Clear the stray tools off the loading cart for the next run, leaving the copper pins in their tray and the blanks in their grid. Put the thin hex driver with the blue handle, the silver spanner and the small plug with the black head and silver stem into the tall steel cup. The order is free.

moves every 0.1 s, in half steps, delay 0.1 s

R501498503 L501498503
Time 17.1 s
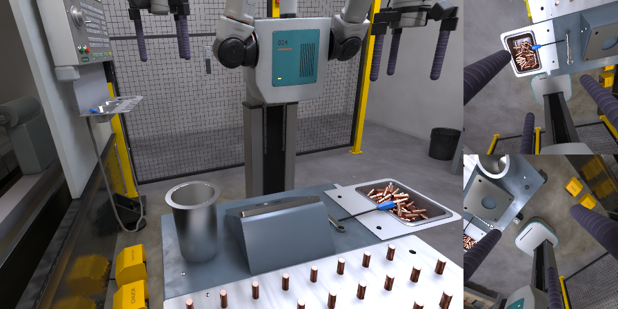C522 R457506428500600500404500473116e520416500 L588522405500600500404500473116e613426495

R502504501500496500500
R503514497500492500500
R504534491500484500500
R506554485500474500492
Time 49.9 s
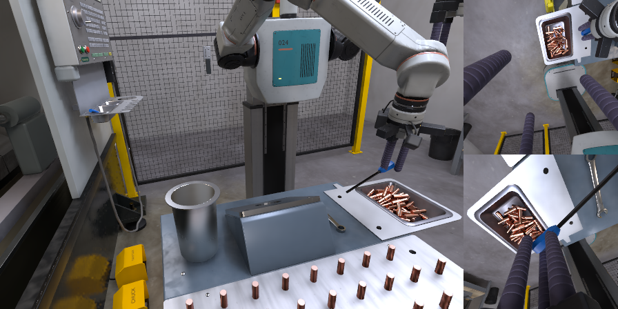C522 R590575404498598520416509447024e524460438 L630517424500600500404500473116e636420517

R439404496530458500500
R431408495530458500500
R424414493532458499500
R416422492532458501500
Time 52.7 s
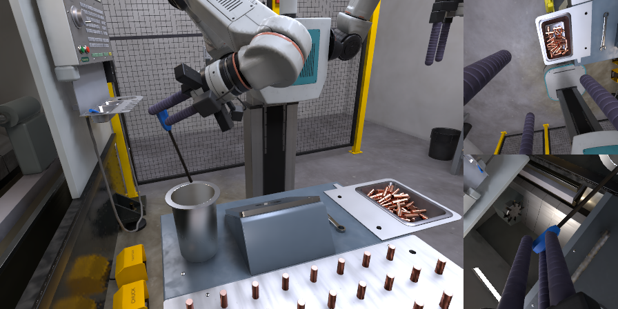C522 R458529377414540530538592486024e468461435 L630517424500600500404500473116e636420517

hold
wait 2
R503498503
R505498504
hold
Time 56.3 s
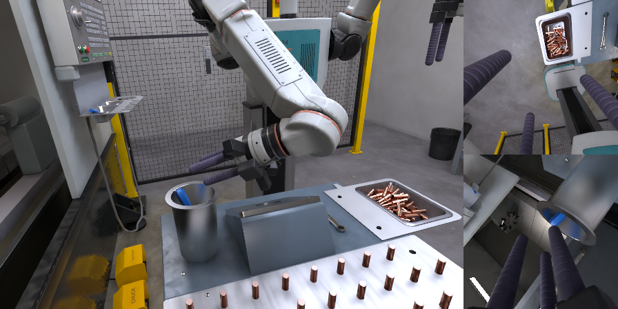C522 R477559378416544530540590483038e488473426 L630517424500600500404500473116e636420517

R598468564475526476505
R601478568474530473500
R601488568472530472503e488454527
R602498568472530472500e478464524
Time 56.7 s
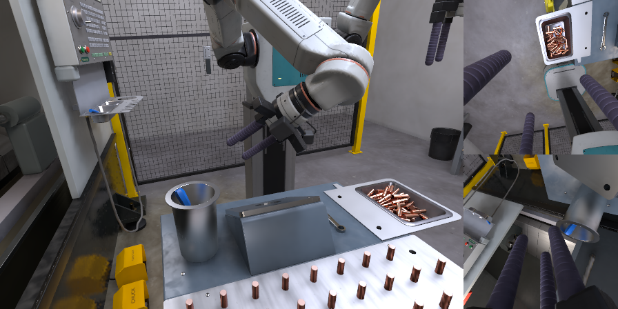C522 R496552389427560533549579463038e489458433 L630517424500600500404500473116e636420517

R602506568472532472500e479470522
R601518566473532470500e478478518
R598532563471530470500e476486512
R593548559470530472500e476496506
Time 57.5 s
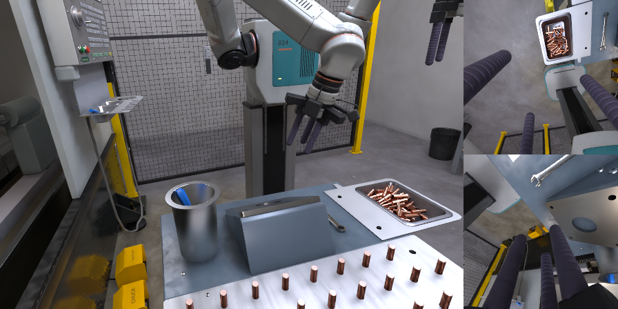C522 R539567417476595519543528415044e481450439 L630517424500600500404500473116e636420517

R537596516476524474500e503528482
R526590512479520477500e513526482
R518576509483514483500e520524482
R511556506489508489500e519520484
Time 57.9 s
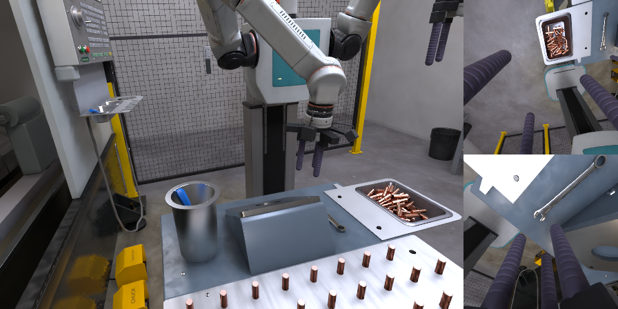C522 R547587420494600504530506405044e483454436 L630517424500600500404500473116e636420517

R503536503496504494500e515516489
R501516503e507510494
R499504502
hold
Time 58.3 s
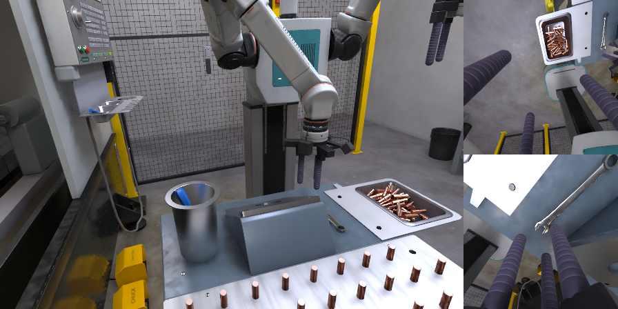C522 R548596421499600501526501404044e487457434 L630517424500600500404500473116e636420517

hold
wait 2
R500500500
R498500499
hold
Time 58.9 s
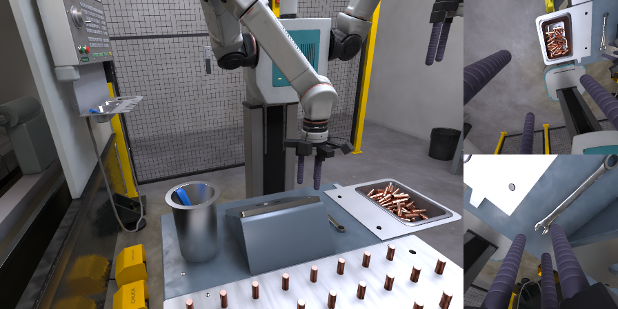C522 R548596421500600500526500404044e487457434 L630517424500600500404500473116e636420517

hold
R499506502
R499516502498500499503
R497530501498498499500
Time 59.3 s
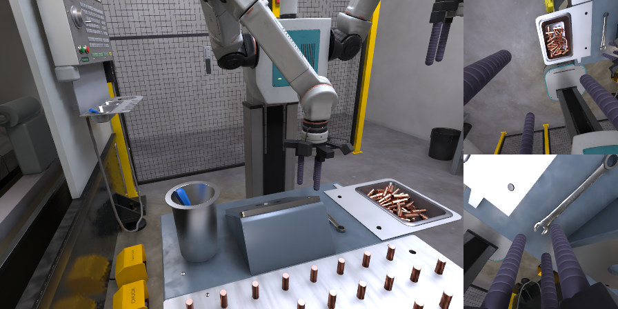C522 R548597421500600500527500404044e487457434 L630517424500600500404500473116e636420517

R498538499498498499497
R498540499
R497536501501498498495e506532483
R499524502e500526487
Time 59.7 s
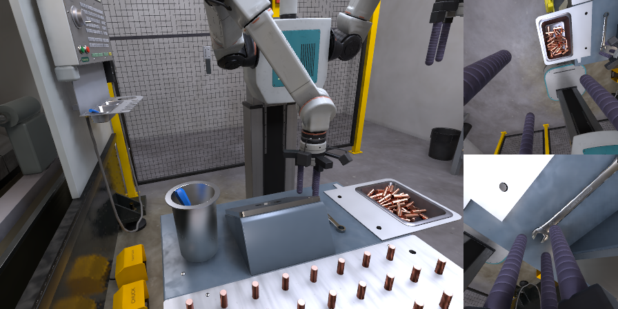C522 R548604420500600499527499404041e491461431 L630517424500600500404500473116e636420517

R499512502e503514493
R499504502e504508495
Re503506497
hold
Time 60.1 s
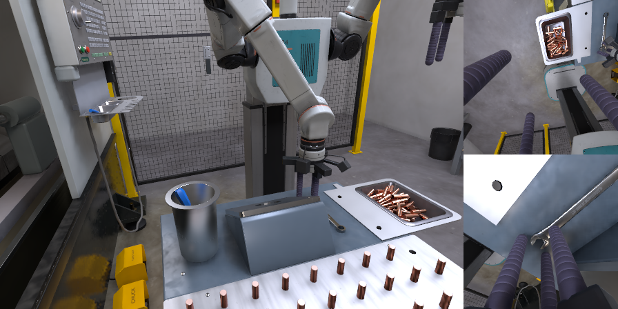C522 R547609421500600500528500404040e492464430 L630517424500600500404500473116e636420517

R499498502500500500487
hold
hold
hold
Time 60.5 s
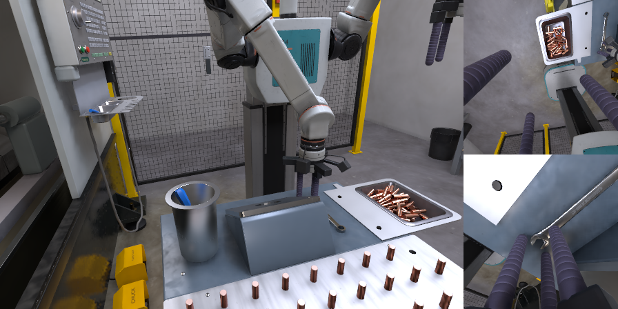C522 R547609421500600500528500404038e492464430 L630517424500600500404500473116e636420517

hold
hold
R497500507
R496500516
R494498528e506496502
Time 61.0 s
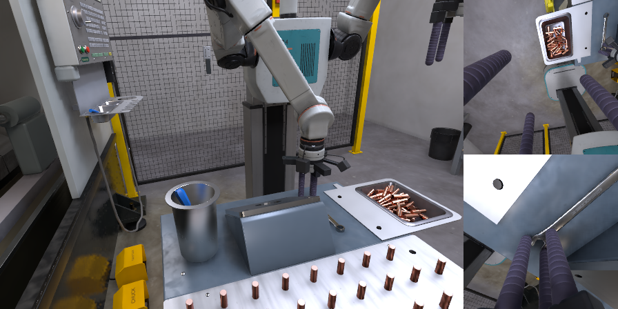C522 R547609421500600500528500404027e492464430 L630517424500600500404500473116e636420517

R490498539e507492505
R486498548500502500500e512486507
R486498555e518484509
R485500556e521486508
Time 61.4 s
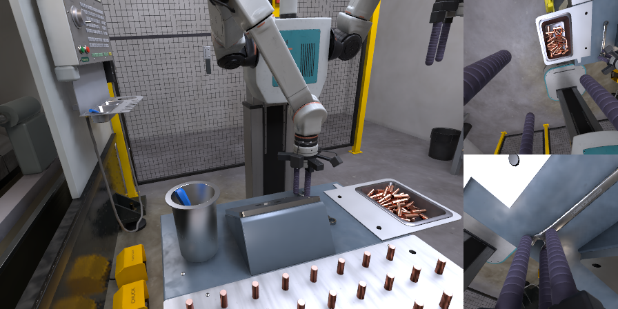C522 R545609430501600500528500404027e494461431 L630517424500600500404500473116e636420517

R485500556e519488507
R485498550500502500500e515492506
R488498543e511494504
R492500531e508498501
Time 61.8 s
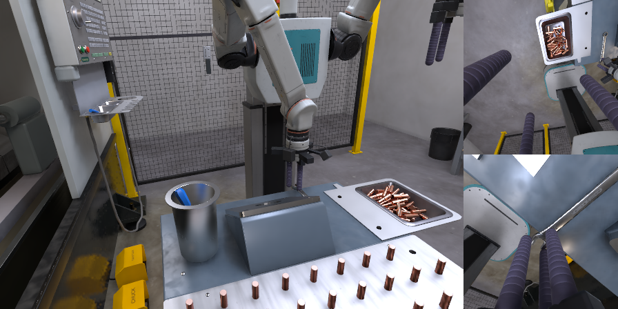C522 R542609440501600500527500404027e498457434 L630517424500600500404500473116e636420517

R494500521500500500511e504502500
R496500511e503502499
Re501504498
hold
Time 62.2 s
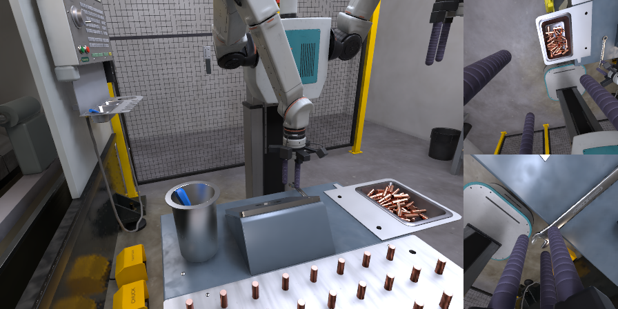C522 R541609445501600499527499404036e500457434 L630517424500600500404500473116e636420517

hold
hold
R499502502
R499504502
R499508502
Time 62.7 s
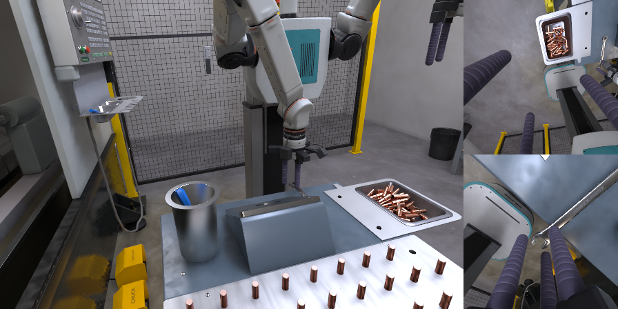C522 R541609445501600500527499404038e500457434 L630517424500600500404500473116e636420517

R499512502
R499510502
R499506502
hold
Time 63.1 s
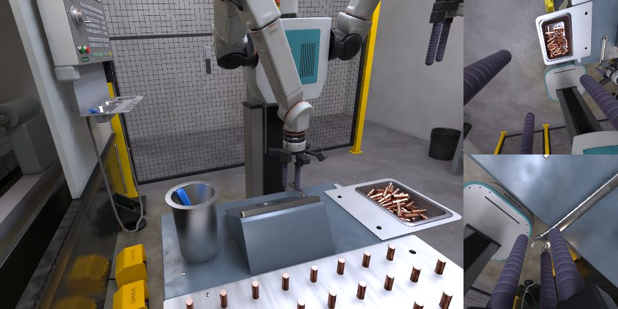C522 R541612445501600500527500404038e500459433 L630517424500600500404500473116e636420517

R499500502
R499500502500500500462
hold
hold
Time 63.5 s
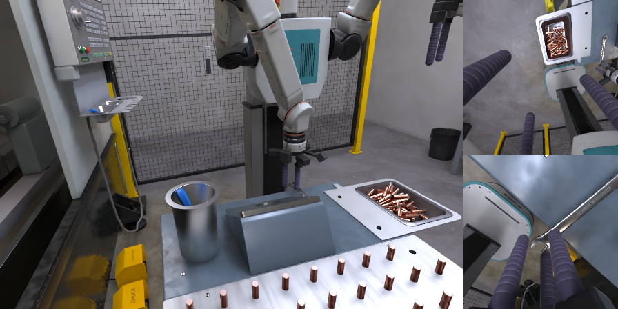C522 R541612445501600500527500404030e501460432 L630517424500600500404500473116e636420517

hold
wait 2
R499494502
R500486500
R501472496
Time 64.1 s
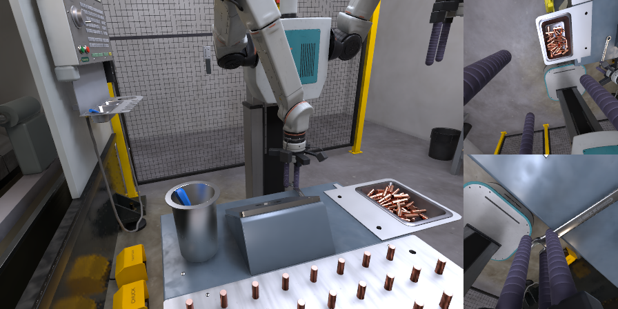C522 R541612445501600500527500404026e501459433 L630517424500600500404500473116e636420517

R502456490e480468520
R501434479e456458526
R503416469e434456529
R504402456e415462532
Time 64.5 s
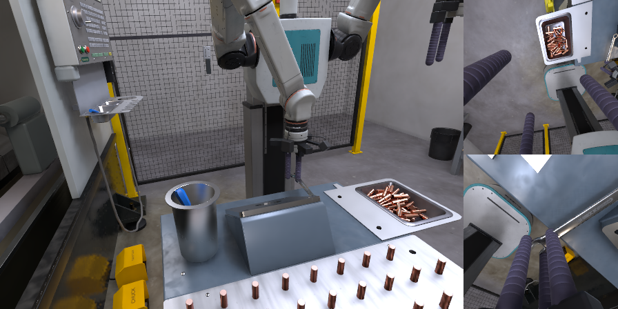C522 R541600441501600500527499404026e495452437 L630517424500600500404500473116e636420517

R499398451503502499500e404474532
R497396450506508496500e396488532
R496396449510514491500e399500530
R491400450516522487500e400514528
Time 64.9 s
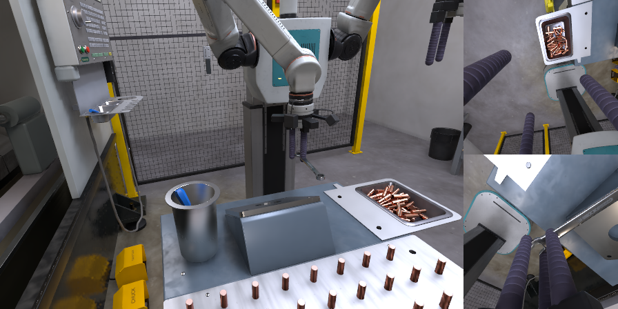C522 R542577430504600503523502403026e474445445 L630517424500600500404500473116e636420517

R489402451522530482500e405524524
R483406453524532481500e416528524
R482408452525534479500e428530522
R478408451526534478500
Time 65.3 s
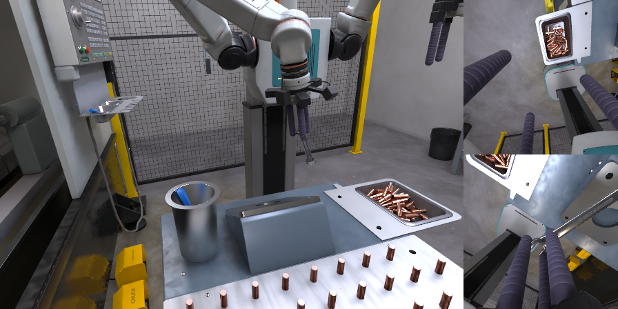C522 R539556419519597516502516401026e453448452 L630517424500600500404500473116e636420517

R474408450527534478500 L501498503
R468412448527536478500
R464416448525536479500
R458418448525534479500
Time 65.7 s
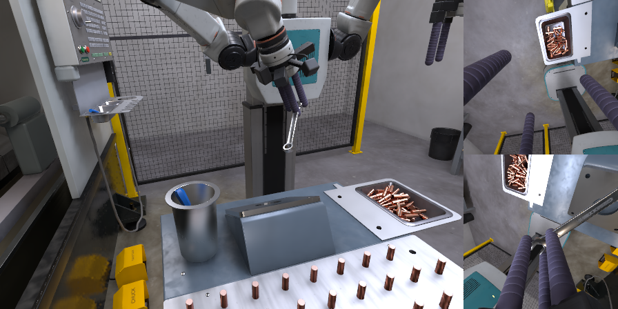C522 R534539409539588526483535408026e440453457 L630517424500600500404500473116e636420517

R454420446526534478500
R448426444526534478500e472530507
R442432444525534479500e475530503
R438438444525534479500
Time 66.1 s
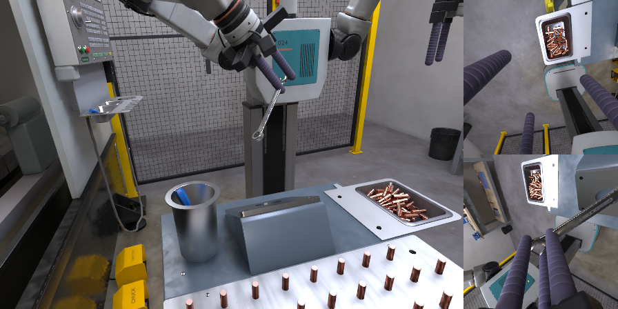C522 R522519395562573529467558425026e432459460 L630517424500600500404500473116e636420517

R433446445526534478500
R427460445526534478500
R423476443526534478500
R424498448526534478500
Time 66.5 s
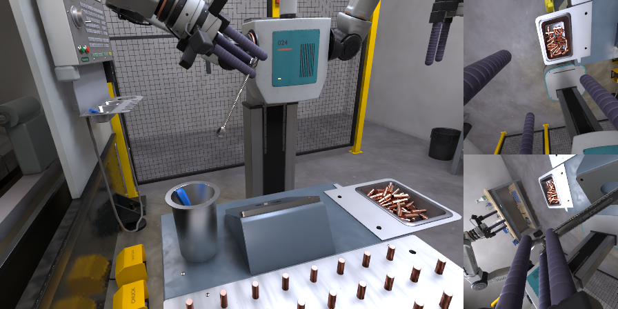C522 R506509382580555523462577449026e427465462 L630517424500600500404500473116e636420517

R426520453525534479500
R438542460523534479500
R452558469520530480500
R467566479516524485500
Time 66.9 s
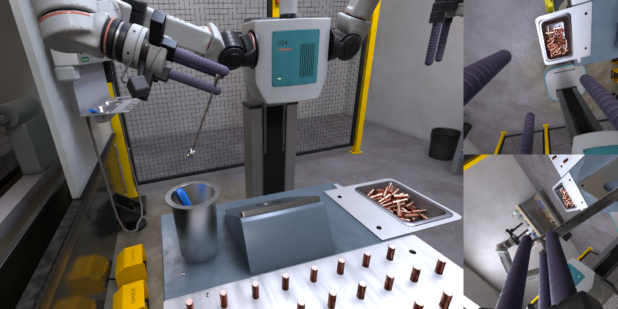C522 R491516371592538510466590474026e422475462 L630517424500600500404500473116e636420517

R481560489512520490500
R493544497507512494500
R497526501503506499500
R501510503
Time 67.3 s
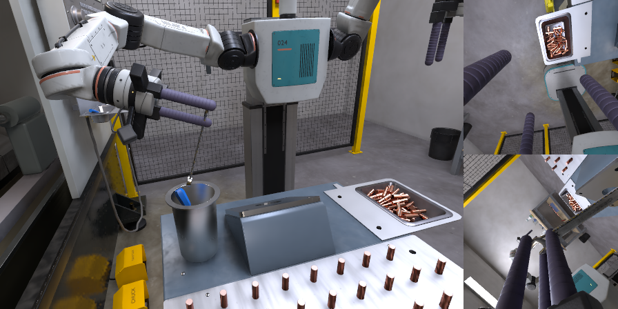C522 R487527368595530502470594485026e419482462 L630517424500600500404500473116e636420517

R501500503500500500500
hold
hold
hold
hold
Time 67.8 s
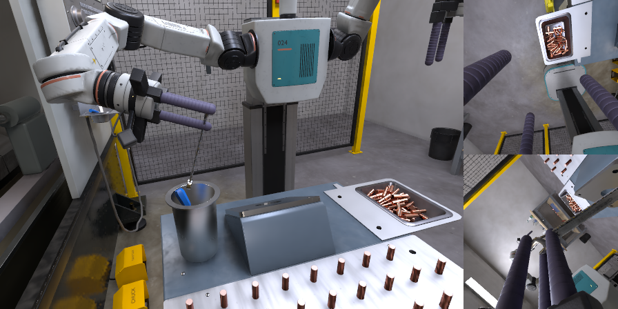C522 R486529368595530501470594486026e419483462 L630517424500600500404500473116e636420517

R504496506
R504494506
hold
hold
hold
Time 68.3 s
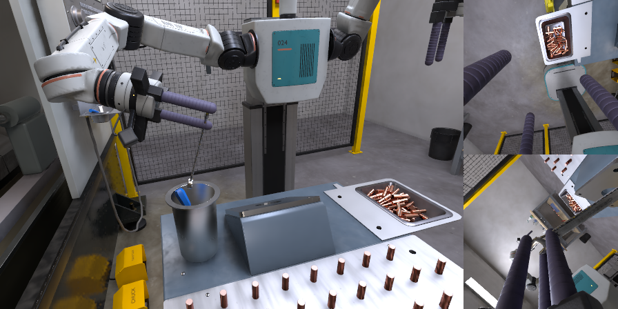C522 R487529368595530501470594486026e419483463 L630517424500600500404500473116e636420517

R500508504
R499524504
R494546504
R492564504
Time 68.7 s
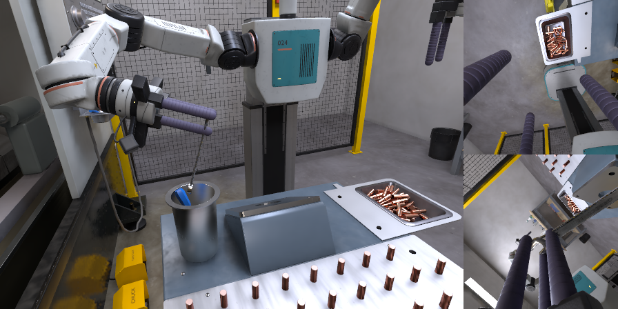C522 R486533369595530502470594486026e419484462 L630517424500600500404500473116e636420517

R490582505
R490590505
R490586505
R492574505
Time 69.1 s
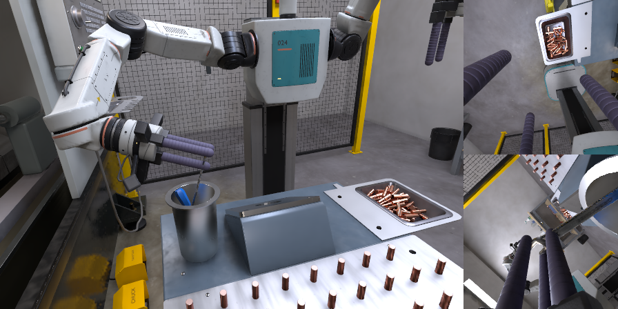C522 R484552369595530502471595486026e421489458 L630517424500600500404500473116e636420517

R493558506
R494544504
R497526503
R501512503499500502514
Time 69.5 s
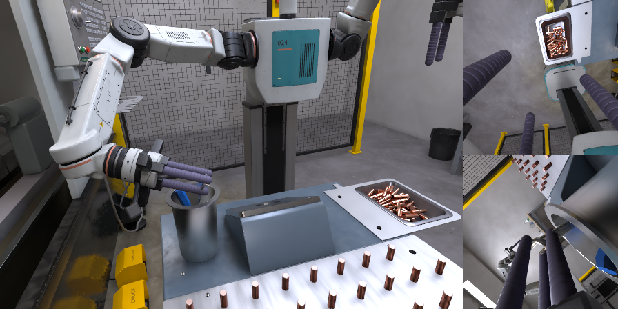C522 R482564369595530502470595486026e424494453 L630517424500600500404500473116e636420517

R501502503
hold
hold
hold
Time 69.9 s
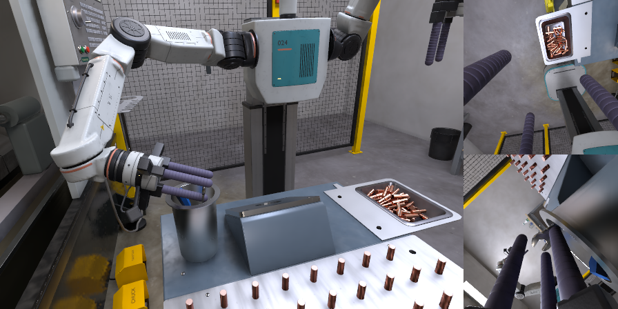C522 R482565369595531502470594486040e424494453 L630517424500600500404500473116e636420517

hold
R492490504
R480478501
R467460503501500498504
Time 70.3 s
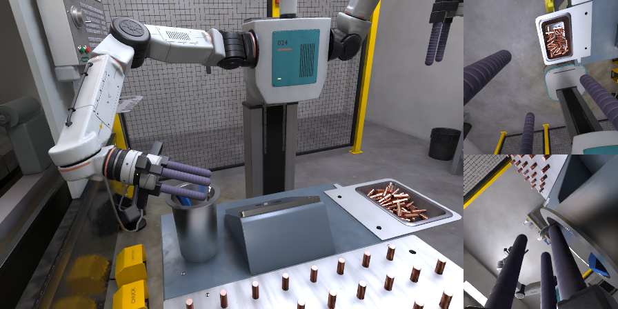C522 R481565369595531502470594486040e424494453 L630517424500600500404500473116e636420517

R456442503501500498517
R450424503
R450412503500500500523
R456414505
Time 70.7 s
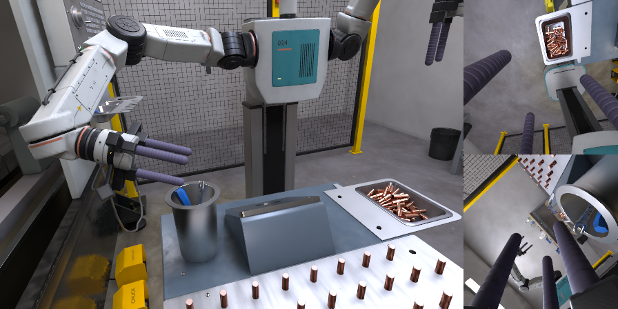C522 R470551369595530501470595487062e420492457 L630517424500600500404500473116e636420517

R463424503500498500516
R475446503
R486466503
hold
